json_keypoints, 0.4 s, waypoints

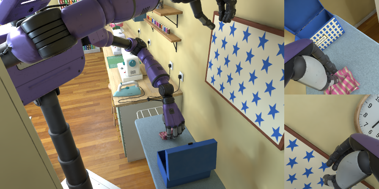R 790 507 1716, 37 37 -85, 60 60 53, 31, tips 26 54 218, 37 110 219, 7 110 219, -22 111 213, -48 114 191. L 578 466 911, 0 3 -100, -68 73 2, 0, tips 26 -71 217, 37 -93 221, 6 -89 218, -22 -88 213, -48 -91 191. Camera 1003 -496 1944, -47 70 -54, 85 52 -6
{"right": {"points": [745.0, 462.7, 1818.2, 774.7, 492.0, 1702.8, 805.2, 522.5, 1729.6], "thumb": [26.1, 53.5, 217.5], "index": [36.6, 110.3, 219.3], "middle": [6.8, 110.5, 219.5], "ring": [-21.8, 110.8, 213.1], "little": [-48.2, 114.5, 191.4]}, "left": {"points": [577.3, 462.5, 1030.5, 570.7, 473.3, 910.8, 584.4, 458.7, 910.4], "thumb": [25.9, -70.5, 217.5], "index": [37.1, -93.5, 220.8], "middle": [6.3, -89.0, 218.2], "ring": [-21.5, -87.6, 212.9], "little": [-48.4, -91.5, 191.1]}}

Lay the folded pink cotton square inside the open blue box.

{"right": {"points": [744.7, 462.6, 1818.6, 774.1, 491.6, 1703.0, 805.2, 522.6, 1730.3], "thumb": [26.1, 53.3, 217.5], "middle": [6.7, 111.2, 219.1], "ring": [-21.9, 110.4, 212.8], "little": [-48.2, 113.9, 191.4]}, "left": {"points": [577.8, 467.9, 1184.3, 566.5, 475.0, 1064.7, 583.5, 464.4, 1064.1], "thumb": [30.0, -105.3, 203.2], "index": [34.8, -70.8, 211.8], "middle": [7.2, -81.6, 214.6], "little": [-48.4, -91.4, 191.1]}}
